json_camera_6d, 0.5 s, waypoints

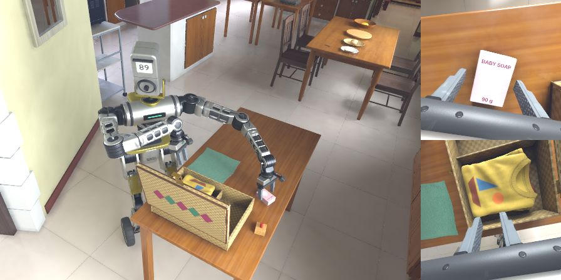R -135 101 1609, 15 86 48, -49 49 -72, 32. L 301 289 1744, 4 87 49, -75 35 -56, 85. Base. Camera 1287, 8 -80 -60
{"right": {"position": [-0.135, 0.101, 1.609], "rotation": [0.860, 0.126, -0.495, -0.488, 0.492, -0.721], "gripper": 0.032}, "left": {"position": [0.301, 0.289, 1.744], "rotation": [0.661, 0.349, -0.664, -0.749, 0.351, -0.562], "gripper": 0.085}, "base": [0.000, 0.000, 0.000]}

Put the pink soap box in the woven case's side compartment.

{"right": {"position": [-0.135, 0.101, 1.609], "rotation": [0.860, 0.126, -0.495, -0.488, 0.492, -0.721], "gripper": 0.032}, "left": {"position": [0.301, 0.299, 1.750], "rotation": [0.661, 0.347, -0.666, -0.750, 0.350, -0.561], "gripper": 0.080}, "base": [0.000, 0.000, 0.000]}
